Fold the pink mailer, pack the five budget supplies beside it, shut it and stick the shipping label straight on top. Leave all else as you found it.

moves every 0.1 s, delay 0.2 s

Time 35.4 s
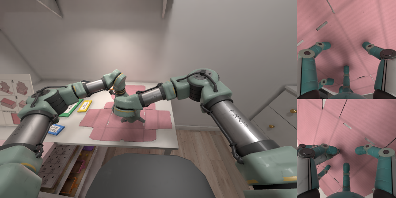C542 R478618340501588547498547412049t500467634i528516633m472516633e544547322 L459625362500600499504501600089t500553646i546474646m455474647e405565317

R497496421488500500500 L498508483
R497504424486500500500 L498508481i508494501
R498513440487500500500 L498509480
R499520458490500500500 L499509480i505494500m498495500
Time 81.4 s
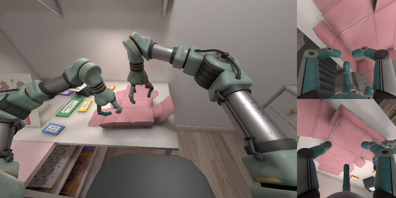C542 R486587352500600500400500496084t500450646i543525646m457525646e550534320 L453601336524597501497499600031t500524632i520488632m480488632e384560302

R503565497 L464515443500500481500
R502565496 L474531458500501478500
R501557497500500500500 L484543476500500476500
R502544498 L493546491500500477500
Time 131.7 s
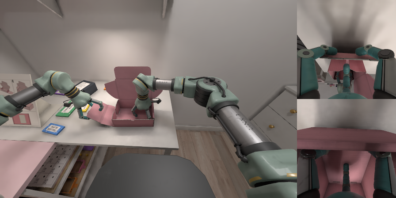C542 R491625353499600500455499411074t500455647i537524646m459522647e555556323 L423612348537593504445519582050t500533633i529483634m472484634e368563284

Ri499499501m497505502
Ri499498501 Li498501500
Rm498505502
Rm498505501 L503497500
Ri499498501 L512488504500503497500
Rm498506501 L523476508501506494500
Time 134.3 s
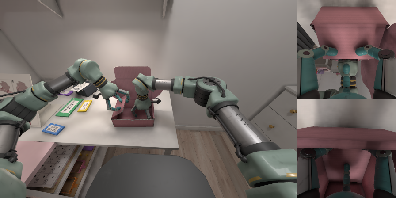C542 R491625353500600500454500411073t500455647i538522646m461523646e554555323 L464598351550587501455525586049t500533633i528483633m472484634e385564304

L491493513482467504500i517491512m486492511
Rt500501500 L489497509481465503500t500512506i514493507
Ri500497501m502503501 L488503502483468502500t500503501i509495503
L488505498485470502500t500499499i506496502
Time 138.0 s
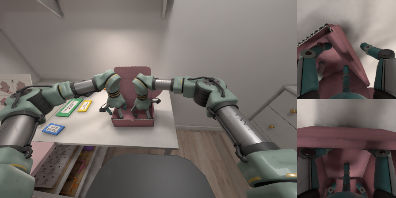C542 R491625352500600499455499411073t500456647i538522647m461523646e554555323 L453619351497600500400497498081t500547647i543475647m458475647e397561313

Rm503500501 L499508501t500495495i496503498m504503498
L499508501t500496495i496503497m504503497
L499506500t500496494i495503494m505504494
L499505500t500495494i495503494m505503494
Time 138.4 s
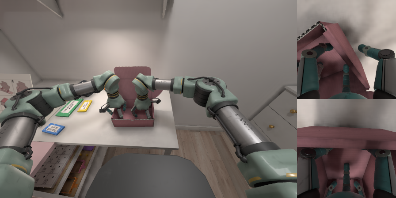C542 R491625353500600499455499411073t500456647i538522647m461523646e554555323 L453622352499600500400499498069t500540642i538478646m463478645e396564312

L500505500i495503494m504503494
L500505500i496503494m504503494
Li495503494m504504494
L500502499i495503495m505504495
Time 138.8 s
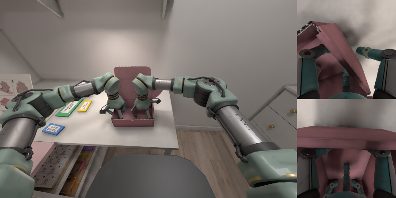C542 R491625352499600499455499411072t500456647i538522647m461523647e554555323 L452624352499600500400499498058t500535636i533480640m467480639e396565312

L500502499500500498500t500499499i495504497m505504497
Rt500499500m503499500 L500502499500500496500t500498497i496503498m505504498
L500502499500500494500t500497497i496503499
L500502500500500492500t500497498
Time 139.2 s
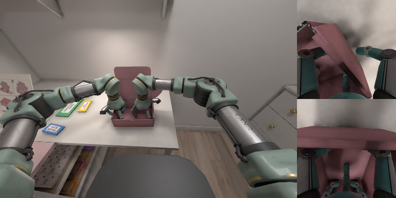C542 R491625352499600499455499411072t500456647i538522647m461523647e554556323 L452625352500600500400500498049t500534635i527483634m472483633e395566311

L500503499500500492500t500497499i495504499m505503499
Ri501501501 L500503500500500493500t500497500
Li496504500m504503500
Lt500498500i496504500m504504500
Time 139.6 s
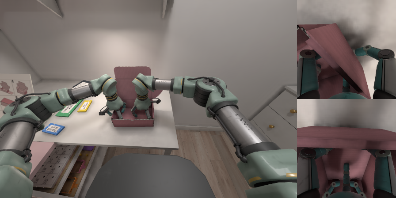C542 R491625352500600499455499411072t500456646i538522646m461522646e554556323 L453626352509600500400509499042t500530632i524485633m476485633e392569309

Lt500494500i496504500m504504500
Rm504499501 Li495504499m504504500
Li495505499m505504499
Lt500502500i495505499m505505499
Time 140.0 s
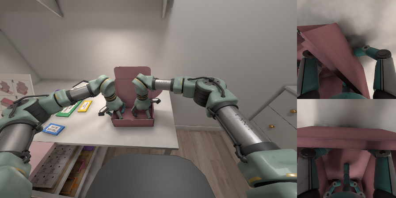C542 R491625353499600499455499411072t500456646i538522646m461522646e554556323 L453626352512599500401512499037t500527632i522486634m478486633e392569308

Li495505499
Li494506498m505505498
L499501499500499499500i494506498m505505499
Ri501501502 L497502499500499498500i494506498m505505499
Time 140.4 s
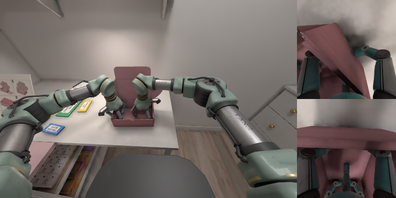C542 R491625353499600499455499411072t500456646i538522646m461522647e554556323 L453626352512599500401512499033t500527633i519487635m481487634e391569308

Rt500500501 L496503499500500497500i494506498m505505499
L495504499500500496500i494506498m505506498
Rt500501500i502502501 L495505499500500496500i499504498m506506498
L494505500500499497500m505507498
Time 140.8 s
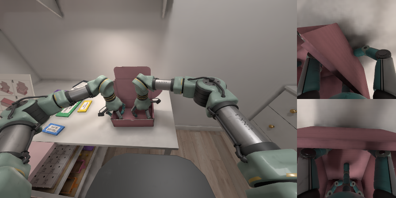C542 R491625353499600499455499411073t500455647i538522647m461522647e554556323 L453626352514599500401514499029t500527633i516487635m484487635e391570308

L494505500500499498500m505507498
L495505499m505508498
L495505499i500504499
Rt500499500m505498500 Lm505509498
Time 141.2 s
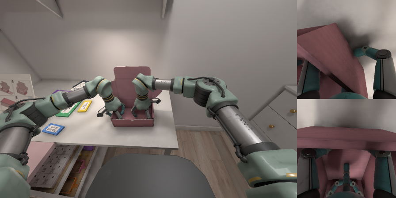C542 R490625353499600500455499411072t500456647i538522647m461523647e554556323 L452627352519598501402519498029t500527633i516486634m487486635e389572306

hold
Li500504499m505509498
Li500504499
Ri503501502 Lm505510497
Li501504499m505510497
Ri503501501m505498499 Lm505510497
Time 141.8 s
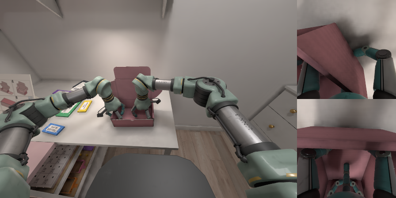C542 R491625353499600499455499411072t500456647i538522647m461523647e554556323 L452627352519598501402519498029t500527633i517486633m488486636e388572306

Ri503502501
L497503498499500501500t500498500i505501500m491499497
L499500498499500506500t500501500i508500500m485497496
L501497498499500511500t500501500i509500500m483497495
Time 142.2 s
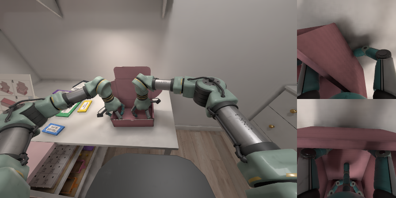C542 R491625353499600499455499411071t500456647i538522646m463522646e553556323 L452627352519598501402519498028t500527633i517486633m489487635e389572305

Ri504501501 L502490499500500515500t500501500i508501500m485499497
Rm501499501 L502487499500500516500i506503500m489501498
Ri503502502 L502489499m496502500
Rm500500501 L501493500500500506500i501503500m503502502
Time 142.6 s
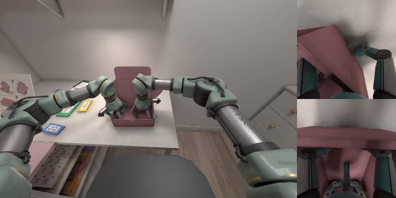C542 R491625353500600500455500411071t500456646i538522646m464521646e554555323 L452627352509600500400509498042t500528633i525484633m474484631e392569308

Rm499500501 Li499503500m506502503
Lm506501502
Rm498500501 Li497503499
Li499501499m501500500
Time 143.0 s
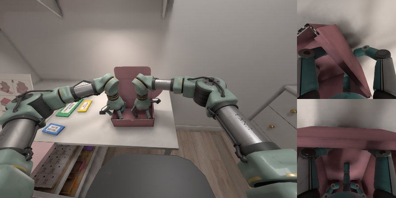C542 R491625352500600499455499411071t500456647i538522646m464521646e554555323 L452624352500600500400500498044t500528633i528486633m472485632e395565311

L501500499t500495500i494502499m505503500
Rm497501501 L501501499
Ri504502501
Rm496501501 Lt500502500i495502500m505504500
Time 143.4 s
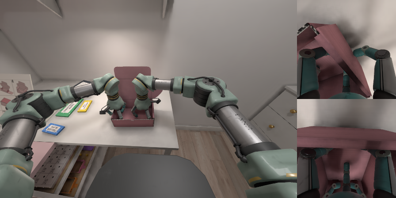C542 R491625352500600499455499411071t500456647i538522647m464521646e554555323 L452625352500600500400500498036t500524633i524486633m478486633e395565311

Li496503500m505504499
Rm495501502 Li496503500
Ri505501502 Li496503500m505505499
Li495503500m505505499
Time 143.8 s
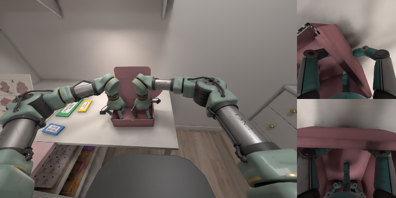C542 R491625353500600500455499411071t500456647i538522646m464521646e554555323 L453625352500600500400500498033t500526633i521487633m481487634e395565312

Rm494502502 Li495504499
Li495504499m505505499
Li495505499m506505499
Ri506501501m494502501 Li495505499
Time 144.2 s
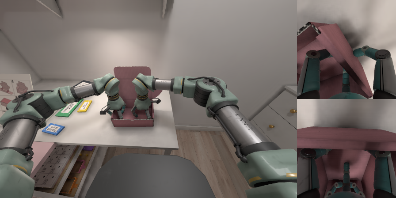C542 R491625352499600499455499411071t500455647i537522647m463521647e554555323 L453625352500600500400500498029t500527633i517488634m483488634e395565312

Rm493502501 Li495505499m506506498
Ri507501501 Li494505498m506506497
Li494506498m506506497
Rm492503501 Li494506498
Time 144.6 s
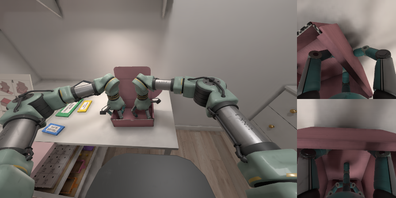C542 R491625352499600499455499411071t500455647i537522647m463521647e554556323 L453625352500600500400500498025t500527633i514490635m487489635e395565312

Lm506506498
Ri508501501 Li494506498m505506498
Rt500501500 L498501500500500500500m505507498
Rm491503501 L498502500500500498500i494507498m506507498
L498503500500500495500i494507497
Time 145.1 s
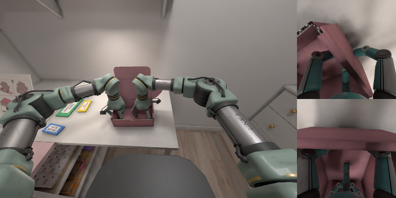C542 R491625353499600500455499411071t500456647i537522646m463522646e554556323 L453624352500600500400500499021t500527633i511491635m490491635e395565312

Ri509501502 L497504500500499493500t500505500i496506497m503506497
Rm491503501 L497505499500499492500t500498498i491509490m509509490
Rm491503501 L497506499500500493500t500490495i483513483m516513483
L496505499500500495500t500484490i478516476m522516476
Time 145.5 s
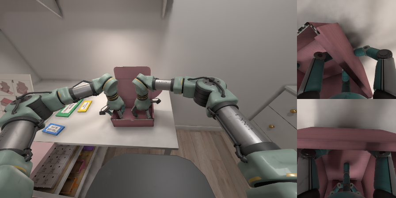C542 R491625353499600500455499411072t500456647i537522646m462522646e554556323 L453625352506600500400506498018t500530633i508492635m493492635e394567311

L496503499500500497500t500486492i480514479m521514479
Ri510501501 Li481511481m519511481
L501500500t500487494i477509481m523510481
Lm524510481
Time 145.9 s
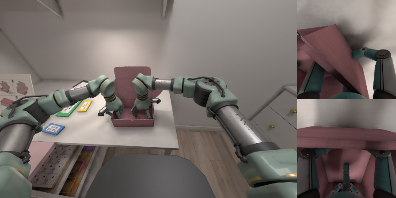C542 R491625353500600499455499411073t500456647i538522647m461522646e554555323 L453626352511599500401511498006t500523629i505501630m495501630e391569308

Li476510480
Rm493503502 Lt500486493m524510479
Rm494503502 Lm524510477
L501501499500500501500t500487493i477510478m523510478
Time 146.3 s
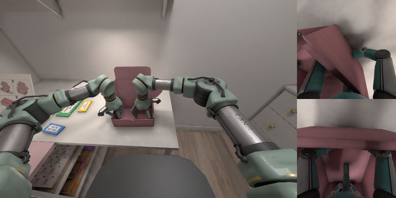C542 R491625353500600500455499411073t500456647i538522646m460522646e554556323 L453626352511599500401511498005t500522630i505501632m495501632e391569308

Rt500499500 L502499499500500507500t500491496i486505486m514505486
L502495499500500512500t500499500i504494497m495494497
Rm494503501 L502493499500500512500t500506502i517487500m483487500
Ri507501502m494503501 L502488499500500507500t500507503i518486501m482486501
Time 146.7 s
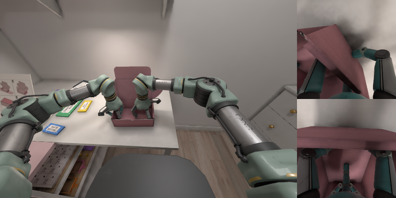C542 R491625353499600500455499411073t500456647i539522646m461522647e554556323 L453626352508600500400508498005t500522631i505501632m495501632e392569308

L502477500t500507502i516489502m484489502
Rm495502501 L501466500t500503501i508494501
L501457500
L501455499t500499499
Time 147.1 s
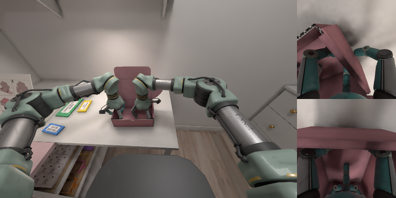C542 R491625353499600499455499411074t500456647i539522647m461522647e554555323 L452620352500600500400500498039t500530634i523487632m477487632e395562312

Ri507501501 L502462499
Rm496502501 L502471499
Ri506501501 L502483499
hold
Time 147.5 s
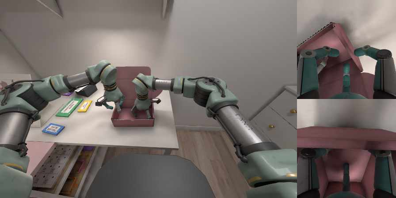C542 R491625353499600499455499411074t500455647i539522647m460522647e554555323 L453608352500600500400500498041t500529633i524486632m475486632e395556312

Rm497502501
hold
L501499500
Rt500501500
L502500500t500494500i496503500m504502500
Ri505502501m498502501 L503502500
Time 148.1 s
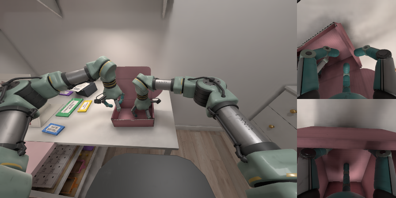C542 R491625353499600499455499411074t500455647i539522647m461522647e554555323 L453605352500600500400500498040t500529633i524486632m475486632e395553312

L504503500m504502500
Lt500497500i496502500m504503500
Lt500497500i496502500m504503500
Ri504501502 Li496502500m504503500
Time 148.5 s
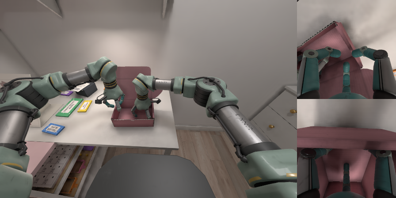C542 R491625353499600499455499411074t500456647i539522647m461523647e554555323 L454606352500600500400500498030t500523633i520488632m480488632e396554313

Lt500497500i496502500m504502500
Rm499502501 Lt500496500i496502500m504502500
Lt500496500i496502500m504502500
Lt500496499i496503500m504502500
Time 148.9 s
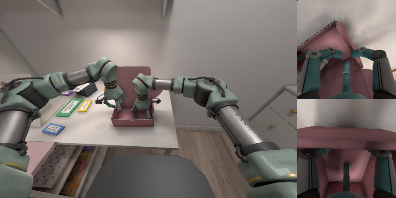C542 R491625353499600499455499411073t500456647i539522647m461522647e554555323 L454606352500600500400500498022t500520633i516490632m484491632e396554313

Ri504501501 Lt500496499i496503500m504502500
Rm500501501 Lt500496500i496503500m504502500
Ri503501501 L500500500t500496500i496502500m504502500
L499502500t500496500i496502500m504503500
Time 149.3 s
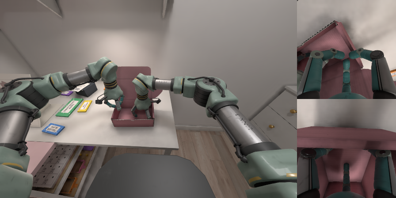C542 R491625353500600499455499411073t500456647i539522647m461522647e554555323 L454606352500600500400500498012t500515632i511493632m488493633e396554313

L499504500t500496500i496502500m504503500
L499506499t500496500i496502500m504503500
L500506499t500496500i496502500m505502500
Rm501501501 L500507500t500495500
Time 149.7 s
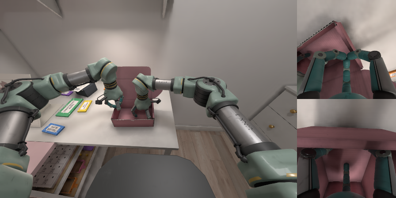C542 R491625353499600499455499411073t500456647i539522647m461522647e554555323 L453607352500600500400500498002t500510632i507496633m492496633e396554313

Ri502501501 L501507500t500498499i497502498m503501498
L501507500t500493495i490506492m510506492
L501508500t500488490i482511483m518510483
L501509500t500483487i477514476m523513476
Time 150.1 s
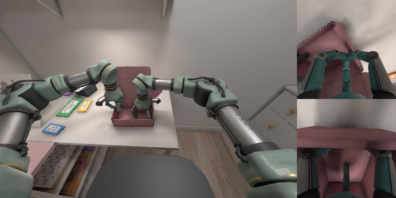C542 R491625353499600499455499411073t500456647i539522647m461522647e554555323 L453609352500600500400500498000t500507633i507496634m493496634e396556313

L501511500
Ri502502501m502501500 L501513499i478513478m522513478
L501513499t500484488
hold
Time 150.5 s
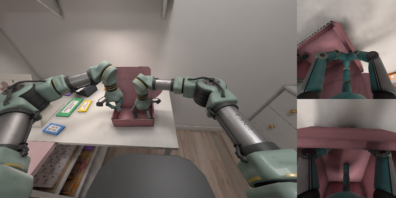C541 R491625353499600500455499411073t500456647i539522647m460522647e554556324 L453610353499600501400499498000t500506631i505497632m494497632e396557313

Rt500499500i502502501m503502500
hold
Rm504502501
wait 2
Ri501502502m504501501 L501509500
Rm505501501 L501507500
L501504499
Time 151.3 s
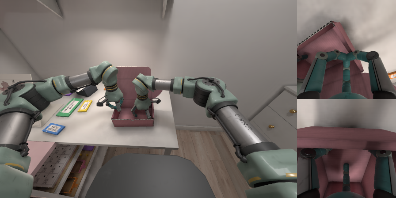C541 R491625353499600500455499411074t500456647i539522646m460522646e554556324 L453610353499600501400499498000t500506631i505497632m494497632e396557314

L501501499
L500498499
Rm505501500 L498488498
L495469494
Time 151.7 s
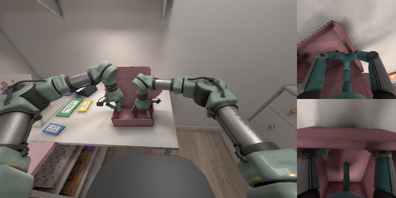C541 R491625353499600499455499411074t500456647i539522647m461523647e554556324 L453610352499600500400499498000t500506631i505497632m494497632e396556313

R503503497i500501501 L486454487t500484487
R503491497i499501501m505500500 L471456475
R503475497 L457467465
R503453498501501500500m503499500 L449477459
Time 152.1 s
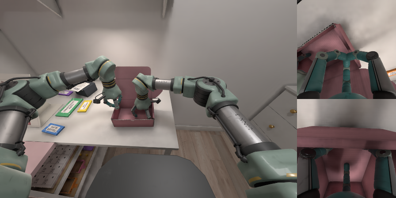C542 R491625352500600499455499411073t500456647i539523647m462523647e554555323 L450600349499600500400499498000t500506632i505497632m495497633e392549309

R503436499501503500500i499499499m498499500e503463498 L448481457
R505428499500505500500m496499500 L452484461
R512432496500510500500 L460487468
R525447489500518500500 L471490477
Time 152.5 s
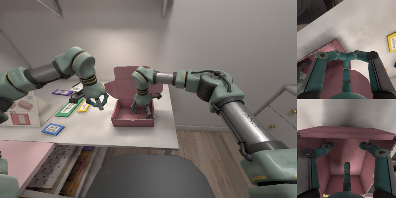C542 R492613352500600500454500411071t500455647i539523648m465523647e556547322 L436593338500600501400500498000t500506632i505497632m495497633e380546298

R538465480500527500500 L482493485
R547481475500533500500 L492496492
R550490473500535500500
R550494473500535500500 L500499498
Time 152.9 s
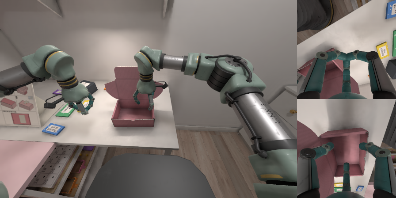C542 R498594350500600500439500421072t500455647i538523647m462522647e563536321 L425590330500600500400500498000t500506632i505497632m495497633e371545287

R549495472499535500500
R549494472499535500500
R547494473499534500500
R544494476499531500500
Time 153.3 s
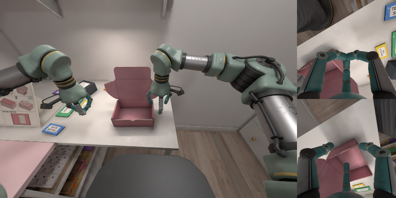C542 R514591341500600501413500451072t500455647i538523647m462522647e581536317 L423590329500600500400500498000t500506632i505497632m495497633e370545286

R537495480499527500500
R528496485500520500500
R518497490500513499500
hold
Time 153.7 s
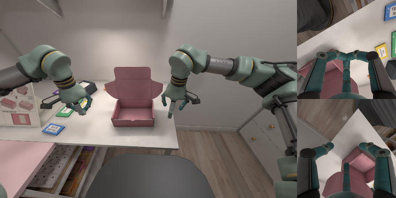C542 R530590332500600500401500490072t500455647i538523647m462522647e598539310 L423589329500600500400500498000t500506632i505497632m495497633e370545286

R504498497
hold
hold
hold
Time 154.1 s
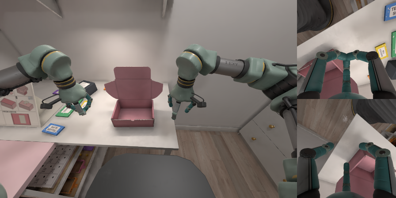C542 R534589331500600500400500498072t500455647i538523647m462522647e600538309 L423590329500600500400500498000t500506632i505497632m495497633e370545286

hold
hold
L501498499
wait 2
Lt500490492i480512482m521512482
Lt500499503i491505498m509505498
Lt500527517i522487517m479487517
Lt500561517i553469517m454472517
Lt500564511i556467511m438463509
Lt500545500i547472499m457475502
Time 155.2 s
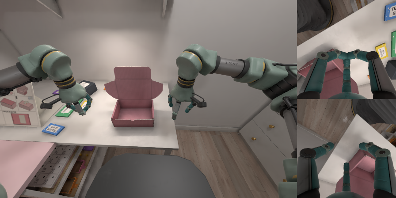C542 R534589331501600500400501498072t500455647i538523647m462522647e600538309 L423589329500600500400500498001t500511638i507497638m493497638e370545286

Lt500524495i526485494m473485495
Lm488493496
hold
L492499497499501500500t500493499i495503499m503502498
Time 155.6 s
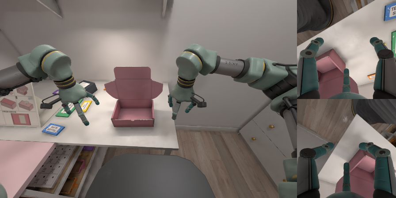C542 R534589331501600500400501498072t500455647i538523647m462522647e600538309 L423589329500600500400500498133t500576649i565462649m436463650e370545286

L471501495498503501500t500484500i490506500m509505499
L449503492497505502500i490506500m509505500
L435505491496506503500t500491500i490506500m509505500
L431505491495507504500t500496500i490506500m510506500
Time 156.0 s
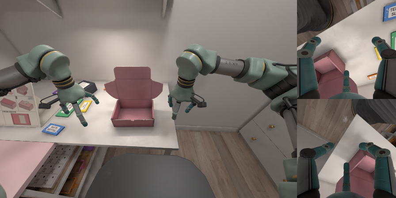C542 R534589330501600500400501498072t500455647i538523647m462522647e599538309 L418590328499600498400499500127t500570647i562464647m437464647e366545281

L431506491495507504500t500497500i490506500m510506500
L432507492495507504500t500496500i490505500m509506500
L432507491495507504500t500494500i490505500m510506500
L432507491495507505500t500493500i496502500m509505500
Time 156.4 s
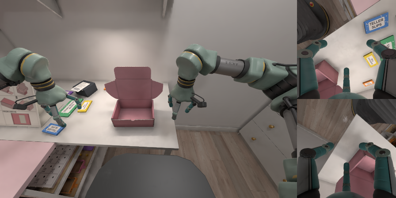C542 R534589331501600500400501498072t500455647i538523647m462522647e600538309 L395592325495600493400496508105t500563647i551471647m448470647e361546269

L431506491496507505500t500492500i496502500m504502500
L432505492496507505500t500492500i497502500m503502500
L437504492496506504500t500499500i498501500
L448503493496505503500t500494499i487508498m514508498
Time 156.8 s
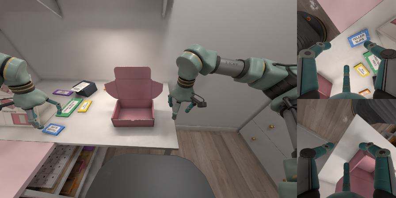C542 R534589331501600500400501498072t500455647i538523647m462522647e600538309 L372595323490599488402492516088t500555647i544474647m456475647e358547261

L463502494497504503500t500498500i499501500m501500500
L478501496t500496500m499499500
L490500497
R501499499
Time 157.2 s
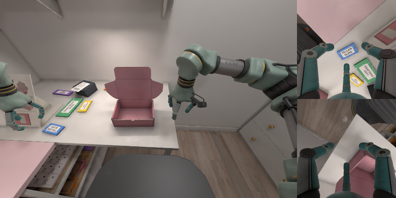C542 R534589331501600500400501498072t500455647i538523647m462522647e600538309 L356597321487598485403491522073t500550646i537479646m464479646e358548260

hold
hold
L508514510505500495500t500501500i501499500m498499500
L515530520510501491500
